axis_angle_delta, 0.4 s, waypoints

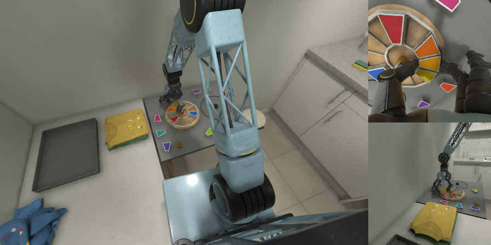R 673 94 45, 1 2 -100, 81 59 2, 48, tips 0 -37 176, 30 95 176, 0 34 179, -30 95 177. Camera 9 187 824, 55 -13 -83, -23 -97 0

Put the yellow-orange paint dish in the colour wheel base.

position: 0.0 0.0 0.0; rotation: -0.37 0.83 0.42 0.1; gripper: 5.2; thumb: 0.0 -0.3 0.0; index: 0.0 0.0 0.0; middle: 0.0 0.2 0.0; ring: 0.0 0.0 0.0
